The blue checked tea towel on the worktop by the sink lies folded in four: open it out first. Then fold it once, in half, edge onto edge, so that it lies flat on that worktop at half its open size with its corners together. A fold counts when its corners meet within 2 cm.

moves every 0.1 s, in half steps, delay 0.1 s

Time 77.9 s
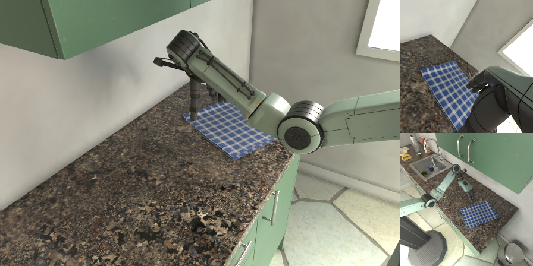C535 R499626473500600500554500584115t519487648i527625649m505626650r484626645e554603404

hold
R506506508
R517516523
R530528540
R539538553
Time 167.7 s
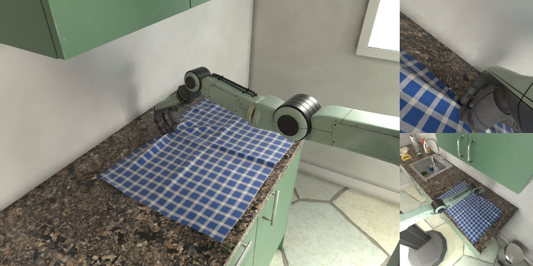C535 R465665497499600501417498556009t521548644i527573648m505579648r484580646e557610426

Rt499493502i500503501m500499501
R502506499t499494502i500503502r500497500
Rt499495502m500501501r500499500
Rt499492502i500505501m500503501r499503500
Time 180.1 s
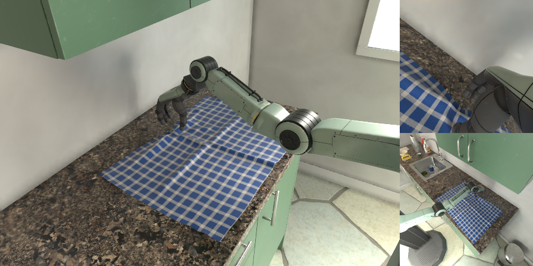C535 R470655495500600500417500556060t519517649i527596650m505596650r484596645e560620425

R519514491495500494500
R512518493498500497500
R508516497
R503514498
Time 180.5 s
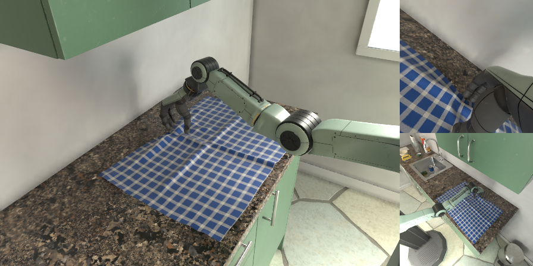C535 R474659493504600497417505556060t519517649i527596650m505596650r484596645e560621425

R502510499
R500504500
hold
hold
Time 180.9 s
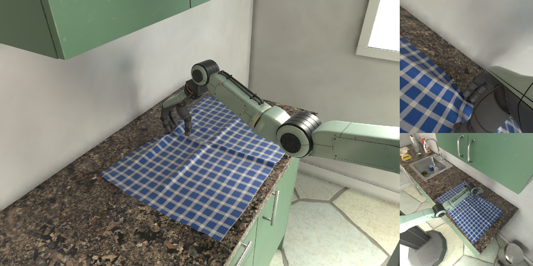C535 R474661493504600497417505556060t519517649i527596650m505596650r484596645e560623425

R503508498
R505516496
R505516496
R502512499
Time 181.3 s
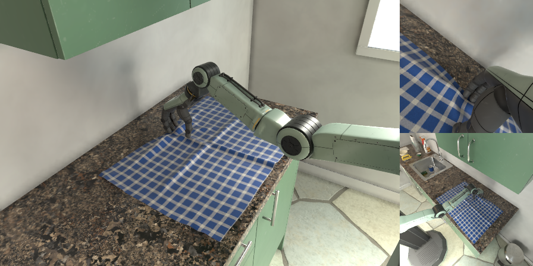C535 R474663492504600497417505556060t519517649i527596650m505596650r484596645e561624425

R500508500
R500504500t500498500i500501500m500501500r500502500
R498504501i500502500m500502500
R495504504t500499500
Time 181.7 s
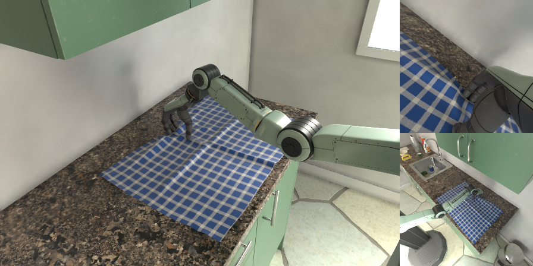C535 R474664492504600497417505556061t519516649i527596650m505596650r484597645e561625424

R491504504t500496500i500506500m500506500r500504500
R489504505t500499500i500504500m500503501r500501500
R488504507t500496500i500507500m501506501r500504500
R489504508t500498500i501504500r500501500
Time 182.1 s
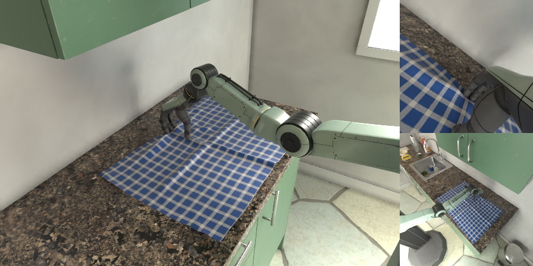C535 R473664494504600497417505556067t519514649i527599650m505599650r484600645e560622425

R489504508500500500500t500495500i501507500m501508500r500505500
R488504507t500498500i500503500m500506500r500501500
R489504505t500496500i500505500m500508500r500504500
R492504503500500500500
